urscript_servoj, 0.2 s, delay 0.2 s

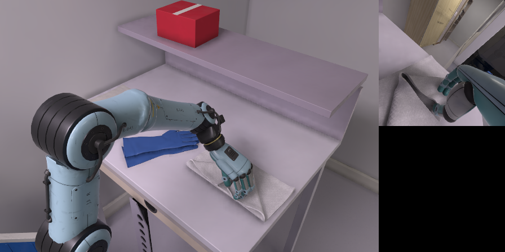R joints -53 -4 10 118 -45 64 111, 631 284 29, 3 -3 -100, 82 -58 4, 31, tips 18 31 148, 25 80 149, 5 80 149, -15 80 145, -33 82 130. Camera 457 -380 788, 3 79 -61, 100 -4 0
servoj([-0.9179, -0.0662, 0.1691, 2.0522, -0.7824, 1.1093, 1.9380])
rq_move(185)
set_thumb([0.018, 0.031, 0.148])
set_index([0.025, 0.080, 0.149])
set_middle([0.005, 0.080, 0.149])
set_ring([-0.015, 0.080, 0.145])
set_little([-0.033, 0.082, 0.130])

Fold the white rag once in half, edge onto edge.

servoj([-0.9075, -0.0506, 0.1485, 2.0636, -0.7983, 1.1053, 1.9392])
rq_move(215)
set_thumb([0.018, 0.036, 0.148])
set_index([0.025, 0.070, 0.149])
set_middle([0.005, 0.072, 0.149])
set_ring([-0.015, 0.073, 0.145])
set_little([-0.033, 0.074, 0.130])
